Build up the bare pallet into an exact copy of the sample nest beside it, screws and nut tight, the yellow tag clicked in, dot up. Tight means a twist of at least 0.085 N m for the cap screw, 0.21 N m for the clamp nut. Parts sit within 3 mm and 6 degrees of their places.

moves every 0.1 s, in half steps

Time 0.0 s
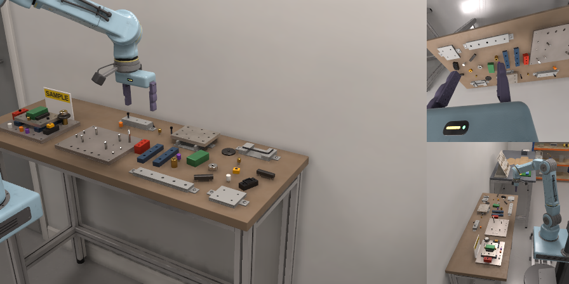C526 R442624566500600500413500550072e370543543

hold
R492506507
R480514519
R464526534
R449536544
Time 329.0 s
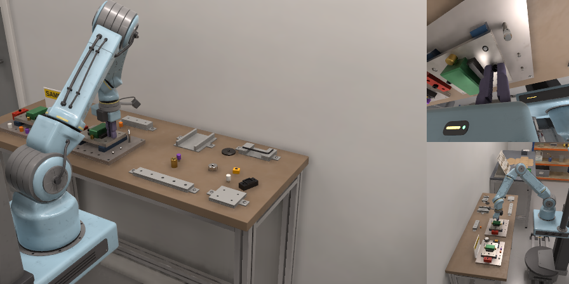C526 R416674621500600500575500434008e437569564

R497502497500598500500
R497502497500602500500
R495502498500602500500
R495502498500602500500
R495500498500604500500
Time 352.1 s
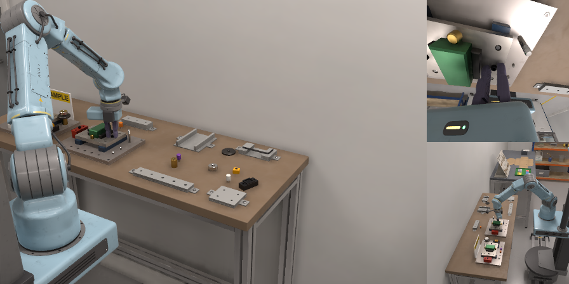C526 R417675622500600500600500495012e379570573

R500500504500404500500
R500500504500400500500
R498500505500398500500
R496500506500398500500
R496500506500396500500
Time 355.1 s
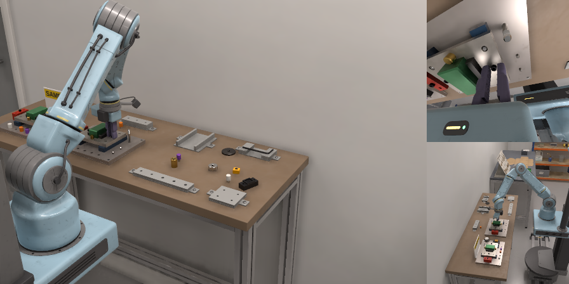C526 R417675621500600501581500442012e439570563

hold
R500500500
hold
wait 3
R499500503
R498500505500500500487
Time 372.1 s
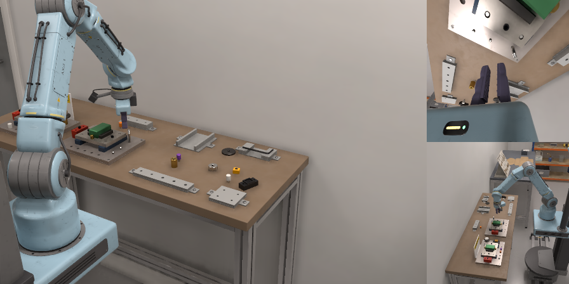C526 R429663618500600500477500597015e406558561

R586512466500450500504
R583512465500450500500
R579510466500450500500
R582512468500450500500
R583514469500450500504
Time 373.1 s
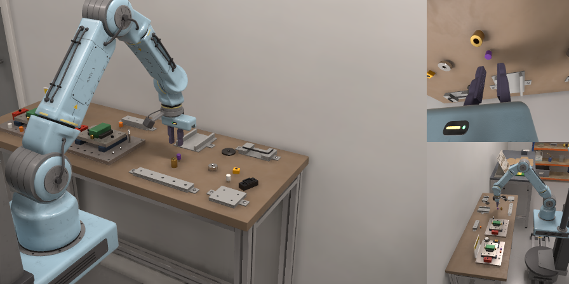C526 R467672603500600499415500552022e435562555

R514528492
R509524494502498499500
R506516498502498499500
R504508499500498500500
hold
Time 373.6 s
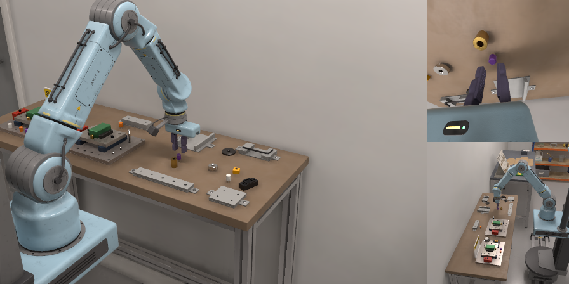C526 R469676602500600500413500550022e439565556

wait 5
R499502498
R499504496
R499510496
R499516496
R499520498
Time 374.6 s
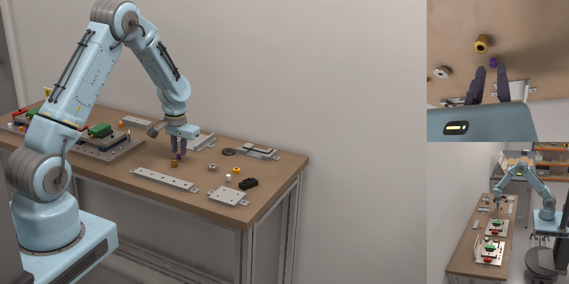C526 R469679601500600500414500550022e440565557

R499520498
R500518500
R502512499
R502506499
hold
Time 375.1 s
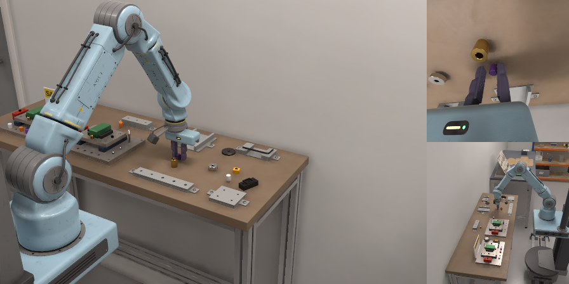C526 R469683601500600500413500550022e441567559

hold
R500500500500498500478
hold
hold
hold
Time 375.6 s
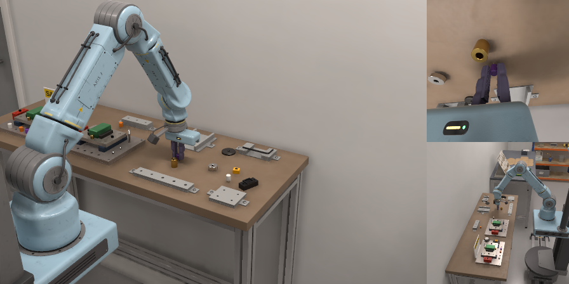C526 R469683601500600500413500549012e441567559

hold
hold
hold
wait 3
R502494499
R502486499
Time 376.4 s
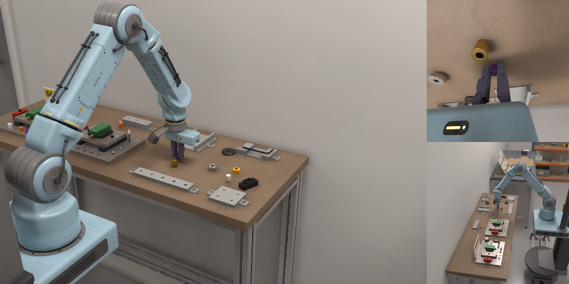C526 R469682600500600500413500549012e441567558

R500478500
R496470501
R482458503
R465450503
R447452506
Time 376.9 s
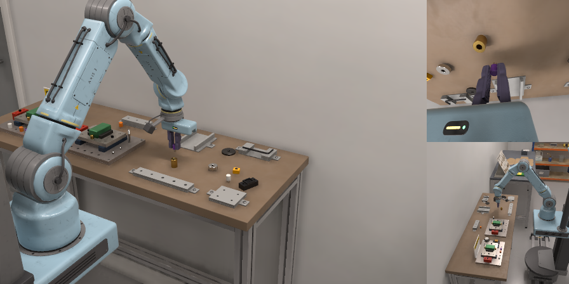C526 R465672601500600500413500549012e436561554

R432460508
R422478509
R416492510
R414500511
R411502509
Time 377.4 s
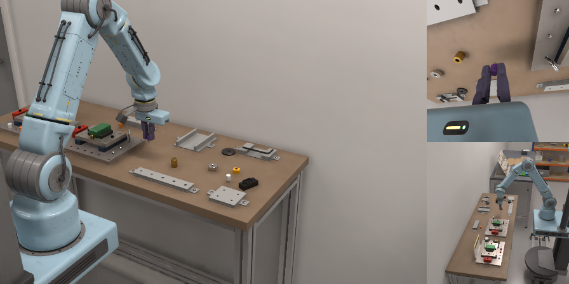C526 R444667603500600500413500550012e423556553

R413502509
R413502509
R410502508
R410502506
R410500508
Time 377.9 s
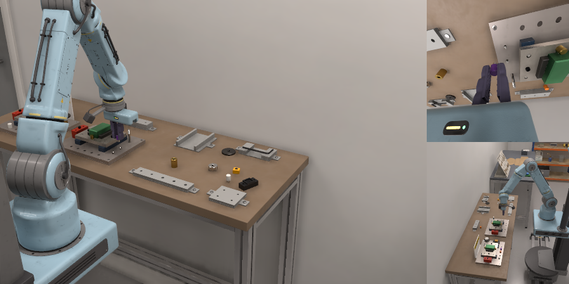C526 R420668605500600500413500549012e410554554

R416500510
R431506510
R452514510
R470518510
R475518508
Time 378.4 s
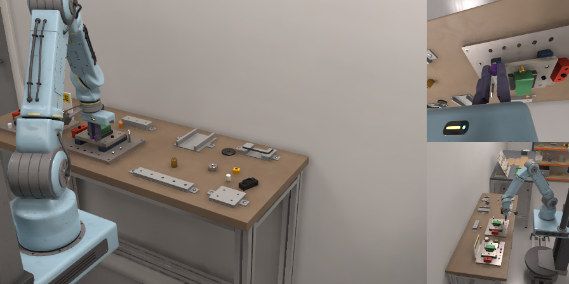C526 R404670608500600500413500549012e402555557

R475518508
R478520509
R486526508
R494530502
R498520501
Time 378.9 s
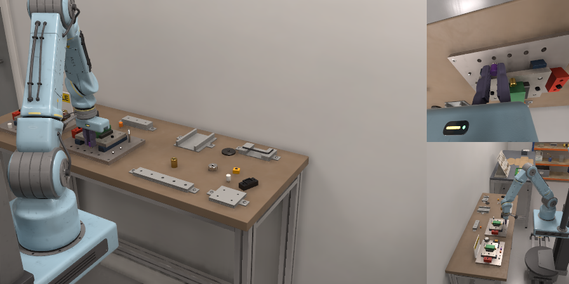C526 R399676609500600500413500550012e400559562

hold
R500500500
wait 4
R502500499
R501502497
hold
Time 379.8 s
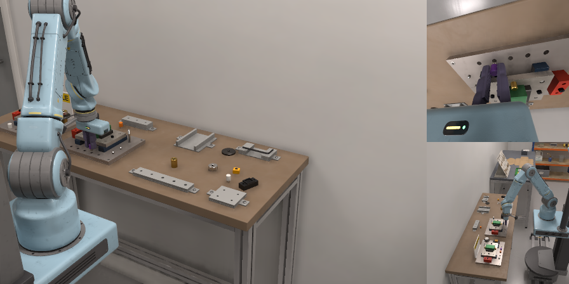C526 R399678609500600500413500549012e400559563

R500502496
R501504497
R499506498
R500506500
R500506500
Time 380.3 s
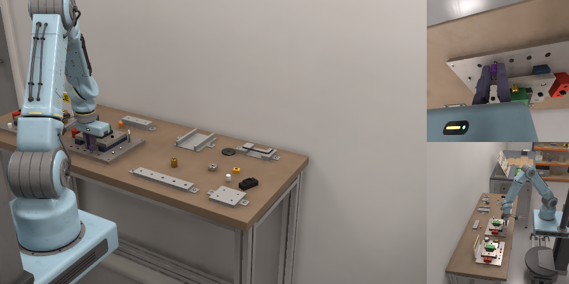C526 R399679609500600500413500549012e400560563

R500506500
R500506500
R500504500
hold
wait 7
R500502500
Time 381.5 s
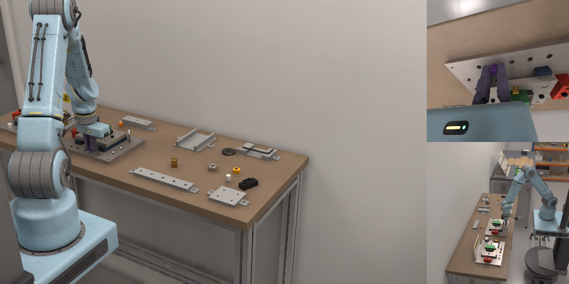C526 R399680609500600500413500549012e400560564

R500504500
R500506500
R500506500
R500506500
R500506500
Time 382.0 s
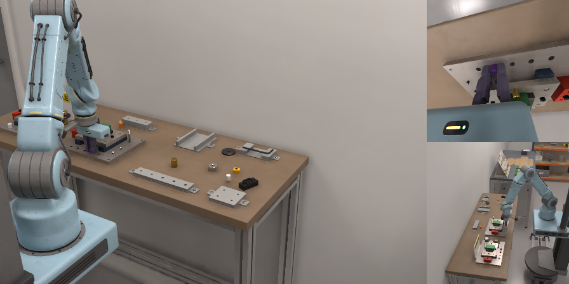C526 R399681609500600500413500549012e400561565

R500504500
R500506500
R500508500
R499510498
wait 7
R499506498500500500514
R499502498500500500510
